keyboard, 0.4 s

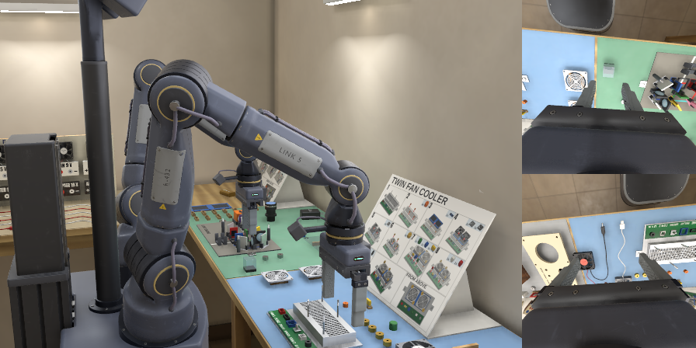R 143 444 948, 0 100 0, -30 0 95, 110. L -34 479 1516, 0 100 0, -31 0 95, 48. Base. Camera 605, 0 21 98, 100 0 0

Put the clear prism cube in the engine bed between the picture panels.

L> d1 f61
